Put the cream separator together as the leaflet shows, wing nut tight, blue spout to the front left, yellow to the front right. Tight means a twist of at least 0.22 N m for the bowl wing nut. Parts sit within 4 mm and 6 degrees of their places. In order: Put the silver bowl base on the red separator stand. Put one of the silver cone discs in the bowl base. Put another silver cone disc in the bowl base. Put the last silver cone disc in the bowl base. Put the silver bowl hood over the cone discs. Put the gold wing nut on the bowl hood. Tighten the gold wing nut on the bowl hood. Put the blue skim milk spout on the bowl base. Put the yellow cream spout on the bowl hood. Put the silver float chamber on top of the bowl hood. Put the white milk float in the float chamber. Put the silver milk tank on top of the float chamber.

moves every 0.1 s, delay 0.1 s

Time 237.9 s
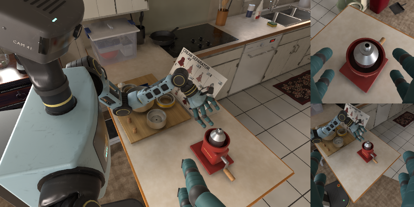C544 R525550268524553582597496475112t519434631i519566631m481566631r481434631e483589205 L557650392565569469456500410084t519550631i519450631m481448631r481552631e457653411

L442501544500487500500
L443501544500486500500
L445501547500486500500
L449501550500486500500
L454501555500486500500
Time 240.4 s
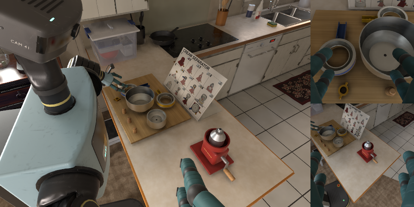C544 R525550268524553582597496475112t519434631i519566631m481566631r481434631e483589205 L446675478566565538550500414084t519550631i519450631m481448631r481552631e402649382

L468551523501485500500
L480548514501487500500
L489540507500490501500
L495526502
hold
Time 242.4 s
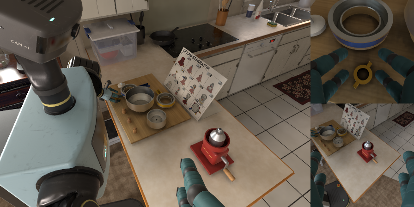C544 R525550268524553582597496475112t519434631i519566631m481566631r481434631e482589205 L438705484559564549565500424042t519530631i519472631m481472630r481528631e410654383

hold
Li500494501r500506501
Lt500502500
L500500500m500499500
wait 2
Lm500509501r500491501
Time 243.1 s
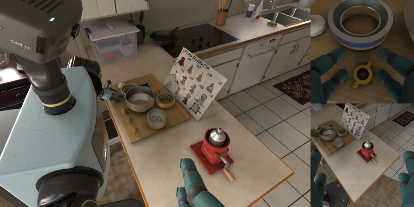C544 R525550268524553582597496475112t519434631i519566631m481566631r481434631e482589205 L438705484558564549565500424046t519531631i519469631m481469631r481531631e410654383

Lm500507502r500493502
Lm500507502r500493502
Lm500509501r500491501
Lm500510500r500490500
Lm500511499r500489499
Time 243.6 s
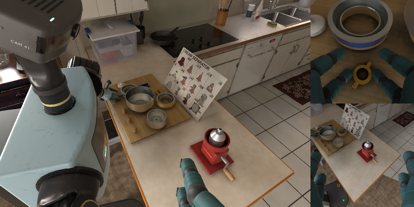C544 R525550268524553582597496475112t519434631i519566631m481566631r481434631e482589205 L438705484558564549565500424046t519531631i519469631m481479633r481521633e410654383

L500501500m500513497r500487497
hold
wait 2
L500494501
L500487501
L500477501
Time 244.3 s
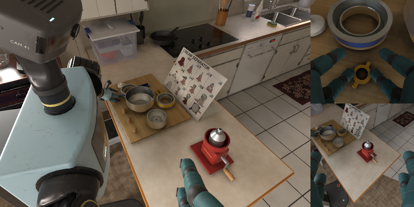C544 R525550268524553582597496475112t519434631i519566631m481566631r481434631e483589205 L439704484558564549565500424046t519531631i519469631m481480634r481520634e410653383

L500471500
L500471500
L500476500
L499485500
L499493501
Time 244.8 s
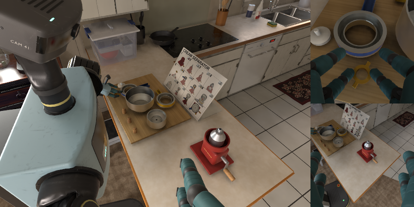C544 R525550268524553582597496474112t519434631i519566631m481566631r481434631e482589205 L439694484558565549565500424046t519531631i519469631m481480634r481520634e408652381

hold
hold
hold
L501490500
L504480499500501500500
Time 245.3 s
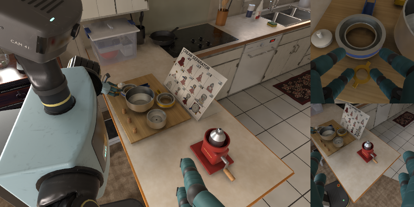C544 R525550268524553582597496475112t519434631i519566631m481566631r481434631e482589205 L439692484558564549565500424046t519531631i519469631m481480634r481520634e407652381

L515468495500505500500
L527462491500509500500
L540460486500513500500
L547460484500515500500e500500508
L552461483500516499500e501501513
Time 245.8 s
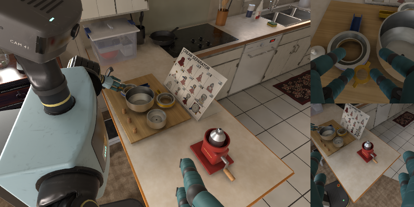C544 R525550268524553582597496474112t519434631i519566631m481566631r481434631e483589205 L450677480564565542555500416046t519531631i519469631m481480634r481520634e405651382

L554462482500517499500e502502518
L554463481500517499500
L554465479500517500500
L554467476500518500500
L555470473500518500500
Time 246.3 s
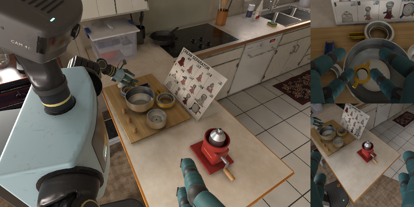C544 R525550268524553582597496475112t519434631i519566631m481566631r481434631e482589205 L471663473571565528536501407046t519531631i519469631m481480634r481520634e406651388

L555473470499518499500
L555476467499518499500
L554480464500518499500
L553483461500518499500
L551486459500518499500
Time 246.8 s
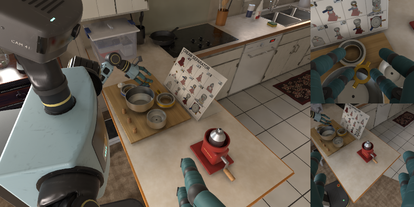C544 R525550268524553581597496474112t519434631i519566631m481566631r481434631e482589205 L493653459576565510512500401046t519531631i519469631m481480634r481520634e409652399

L550489457499518500500
L550492455499518500500
L549494454500518499500
L548497453500518499500
L547498451500517499500
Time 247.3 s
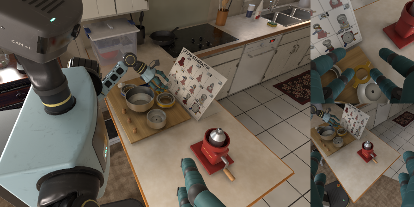C544 R525550268524553581597496474112t519434631i519566631m481566631r481434631e482589205 L517649438575565488485500401046t519531631i519469631m481480634r481520634e419653410

L547499451500517499500
L546499451499517499500
L546499451499517500500
L546499451500517500500
L547499451500517499500
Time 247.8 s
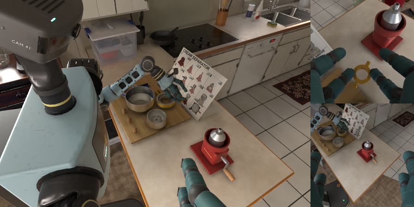C544 R525550268524553581597496474112t519434631i519566631m481566631r481434631e482589205 L536649417570565471462500408046t519531631i519469631m481480634r481520634e434653417

L547499451500517499500
L546498451499517499500
L546498451500517499500
L546498451500517499500
L547499451500516499500
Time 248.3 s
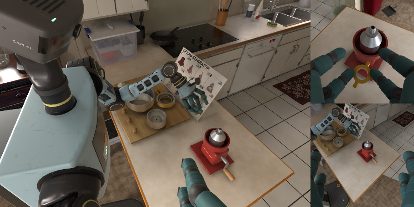C544 R525550268524553581597496474112t519434631i519566631m481566631r481434631e482589205 L554649399562565456443500418046t519531631i519469631m481480634r481520634e451651418

L546499452500516499500
L543500455500515499500
L534503464500513499500
L523505474500510499500
L512505486500506499500
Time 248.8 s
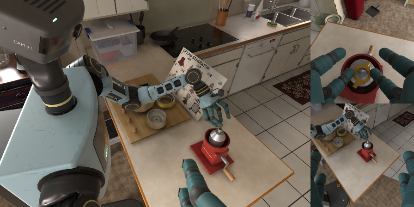C544 R525550268524553581597496474112t519434631i519566631m481566631r481434631e483589205 L572650380551565444426500432046t519531631i519469631m481480634r481520634e472646412

hold
L500501499500501500500
hold
hold
hold
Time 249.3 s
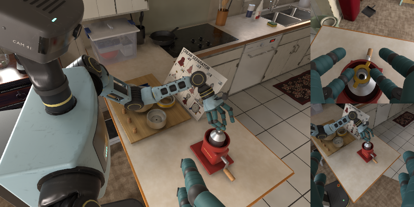C544 R525550268524553582597496475112t519434631i519566631m481566631r481434631e483589205 L574651377549565442424500435046t519531631i519469631m481480634r481520634e475644411

L499504501
L498510502
L498514502
L498513502
L498509502
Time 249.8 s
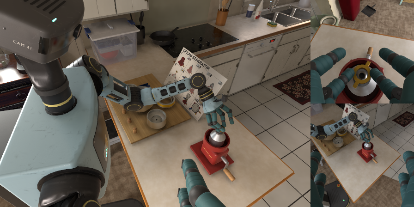C544 R525550268524553582597496475112t519434631i519566631m481566631r481434631e483589205 L574655378549565442424500435046t519531631i519469631m481480634r481520634e475645410

hold
hold
hold
Lm500489500r500511500
hold
Lm500489500r500511500
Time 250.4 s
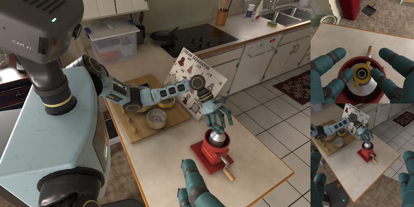C544 R525550268524553582597496475112t519434631i519566631m481566631r481434631e483589205 L574656378549565442424500435046t519531631i519469631m481477634r481523634e474645410

Lm500491499r500509499
L499499500m500496498r500504498
Lm500499498r500501498
Lm500501498r500499498
hold
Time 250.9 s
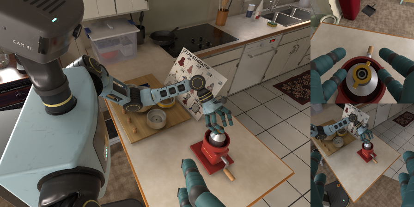C544 R525550268524553582597496475112t519434631i519566631m481566631r481434631e483589205 L574656378549565442424500435046t519531631i519469631m481468632r481532632e474645410

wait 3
L498499501
hold
hold
L498488501
L498476501
L498458502501501501500
L498447502504502503500
L498445502508504506500
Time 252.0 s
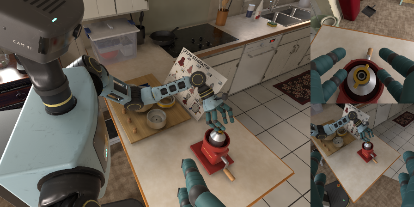C544 R525550268524553582597496475112t519434631i519566631m481566631r481434631e483589205 L574650378549565442424500435046t519531631i519469631m481469631r481531631e476644411

L498452502513506510500
L499467502516507512500
L499481502518508513500
L498496501519508513500
L498507501520508512500
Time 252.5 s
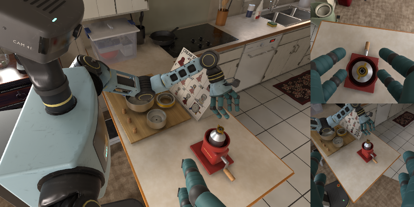C544 R525550268524553582597496474112t519434631i519566631m481566631r481434631e483589205 L573633378535580451419500442046t519531631i519469631m481468631r481531631e489630413

L498516501520508511500
L499522501520508511500
L499525500520507511500
L499527500520507510500
L499527499520508510500
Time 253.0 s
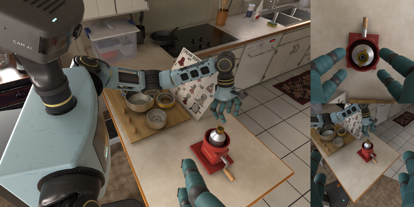C544 R525550268524553582597496474112t519434631i519566631m481566631r481434631e483589205 L573640379516595474412501452046t519531631i519469631m481468631r481531631e497620410

L499525500519507510500
L498521500515506508500
L498515500511504506500
L498509501507503503500
hold
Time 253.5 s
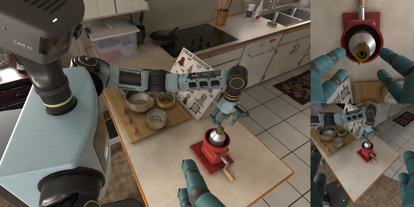C544 R525550268524553582597496474112t519434631i519566631m481566631r481434631e483589205 L573650379501600497408500460046t519531631i519469631m481468631r481531631e501615403

hold
hold
hold
hold
L499508500t500488500i500512500m500512500r500488500
L499517500
